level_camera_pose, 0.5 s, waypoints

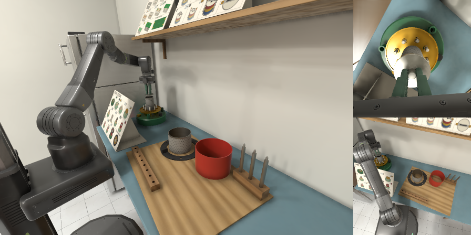R -224 288 1205, 0 100 0, 96 0 -28, 15. Base. Camera 520, -2 39 92, 100 4 0
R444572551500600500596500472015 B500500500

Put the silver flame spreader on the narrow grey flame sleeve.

R444575551500600500596500472009
